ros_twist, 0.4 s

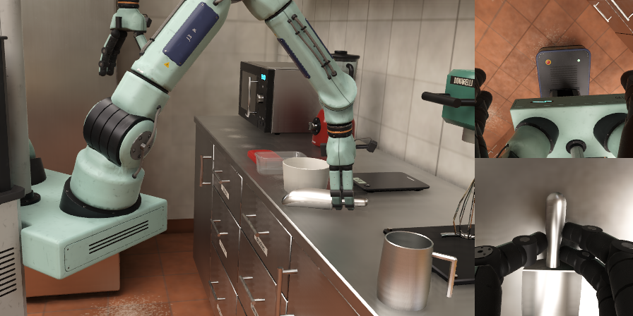R 490 -578 38, 20 -8 -98, -94 -28 -17, 11, tips 0 -17 176, 15 17 178, -15 16 178. L 403 70 314, 0 0 -100, 0 -100 0, 152, tips 0 92 177, 15 -91 178, -15 -91 178. Camera -733 -995 447, 83 50 -24, 53 -85 4

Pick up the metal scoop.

right_twist: {linear: {x: 0.005, y: 0.008, z: 0.192}, angular: {x: -0.03, y: -0.02, z: 0.07}}
right_gripper: {position: 0.000}
right_thumb: {thumb_x: 0.000, thumb_y: 0.000, thumb_z: 0.000}
right_index: {index_x: 0.000, index_y: 0.000, index_z: 0.000}
right_middle: {middle_x: 0.000, middle_y: 0.000, middle_z: 0.000}
left_twist: {linear: {x: 0.000, y: 0.000, z: 0.000}, angular: {x: 0.00, y: 0.00, z: 0.00}}
left_gripper: {position: 0.152}
left_thumb: {thumb_x: 0.000, thumb_y: 0.000, thumb_z: 0.000}
left_index: {index_x: 0.000, index_y: 0.000, index_z: 0.000}
left_middle: {middle_x: 0.000, middle_y: 0.000, middle_z: 0.000}
